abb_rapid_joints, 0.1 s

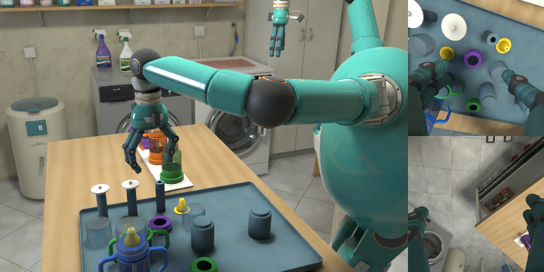R joints 0 136 38 107 138 -92 -51, 336 -284 338, 0 0 -100, 0 100 0, 126, tips 0 -75 146, 12 74 147, -12 74 147. L joints 87 83 -64 81 -81 97 -108, 499 438 175, -1 0 -100, -61 -79 1, 70, tips 0 44 145, 12 -42 147, -12 -43 147. Torso joints 468. Base. Camera 87 1192 580, 32 -87 -37, -94 -35 0
T_ROB_R: MoveAbsJ [0.1,135.7,38.2,106.9,138.2,-92.3,-51.1], vmax, fine, tool0;
T_ROB_R: g_MoveTo 126.1;
T_ROB_R: Set_thumb [0.0,-74.9,145.6];
T_ROB_R: Set_index [11.5,73.6,146.7];
T_ROB_R: Set_middle [-11.5,73.6,146.7];
T_ROB_L: MoveAbsJ [87.2,83.4,-64.1,81.4,-81.4,96.9,-108.3], vmax, fine, tool0;
T_ROB_L: g_MoveTo 69.5;
T_ROB_L: Set_thumb [0.0,44.1,145.2];
T_ROB_L: Set_index [11.5,-42.5,146.7];
T_ROB_L: Set_middle [-11.5,-42.6,146.8];
Set_torso [467.8];
Set_base [0.0,0.0,0.0];

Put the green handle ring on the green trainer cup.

T_ROB_L: MoveAbsJ [85.7,85.6,-64.3,80.0,-81.5,96.3,-104.2], vmax, fine, tool0;
T_ROB_L: g_MoveTo 69.9;
T_ROB_L: Set_index [11.5,-42.9,146.7];
T_ROB_L: Set_middle [-11.5,-43.0,146.8];
Set_base [0.1,-0.2,0.0];
